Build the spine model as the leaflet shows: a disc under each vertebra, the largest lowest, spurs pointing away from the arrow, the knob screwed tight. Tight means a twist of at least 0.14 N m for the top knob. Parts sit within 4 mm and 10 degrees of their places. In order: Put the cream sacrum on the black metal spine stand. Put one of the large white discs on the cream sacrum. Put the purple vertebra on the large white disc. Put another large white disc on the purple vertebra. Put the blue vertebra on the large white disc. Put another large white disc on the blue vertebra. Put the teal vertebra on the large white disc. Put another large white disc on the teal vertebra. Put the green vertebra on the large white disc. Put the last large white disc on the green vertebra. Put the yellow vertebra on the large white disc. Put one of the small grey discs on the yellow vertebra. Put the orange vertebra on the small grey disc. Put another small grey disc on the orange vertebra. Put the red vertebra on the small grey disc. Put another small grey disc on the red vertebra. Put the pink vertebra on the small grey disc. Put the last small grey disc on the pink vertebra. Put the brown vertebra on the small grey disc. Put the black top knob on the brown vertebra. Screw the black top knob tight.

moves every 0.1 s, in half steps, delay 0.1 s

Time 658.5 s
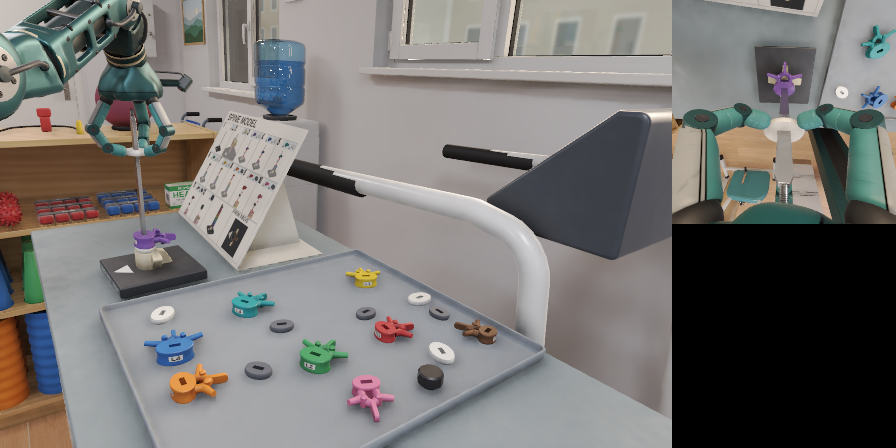C518 R420533443500600501516501401034t500474636i522513636m478513636e412499365

Rt500460517i535520517m466520517
Rt500453512i542524511m459524511
Rt500463503
hold
Rt500491498i509505498m491505498
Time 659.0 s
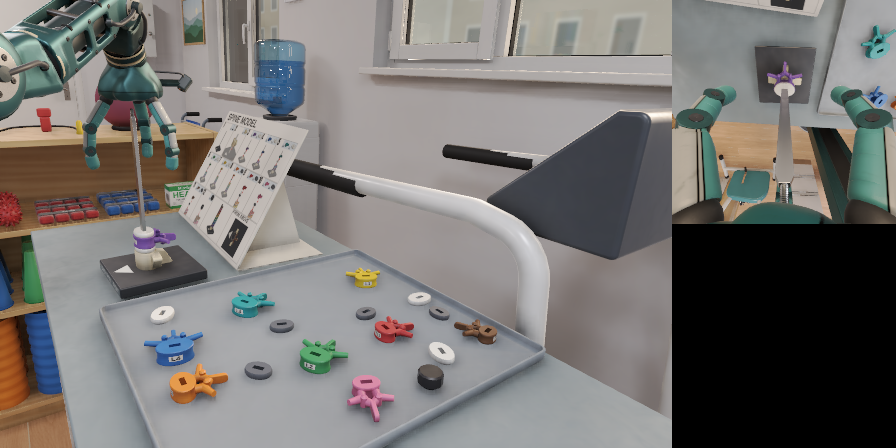C518 R420533443500600501516501401132t500425655i564537655m436537655e412499365

hold
hold
hold
R507498497t500509500i497498500m503498500
R518494491t500513500i492495500m509495500
